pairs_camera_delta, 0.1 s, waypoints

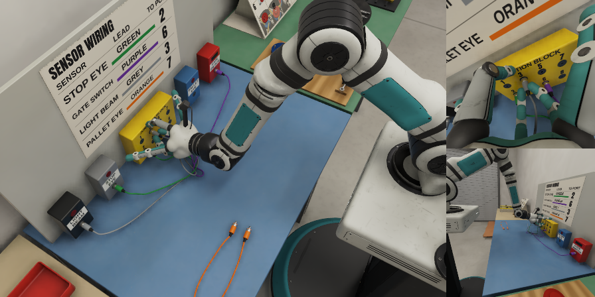R -190 -49 1071, -79 -24 56, 37 54 76, 34, tips 0 -28 148, 112 -37 129, 12 20 146, -12 20 146, -113 -37 129. Base. Camera 958, -1 -58 -82

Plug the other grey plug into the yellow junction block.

position x=-2 y=-2 z=-2 rotation rx=+1.1 ry=-2.1 rz=+0.6 grip=+4 thumb thumb_x=+0 thumb_y=-9 thumb_z=+2 index index_x=+0 index_y=+0 index_z=+0 middle middle_x=-25 middle_y=-5 middle_z=-17 ring ring_x=+26 ring_y=+4 ring_z=-14 little little_x=+0 little_y=+0 little_z=+0 | base forward=+0 left=+0 turn_left=+0.0
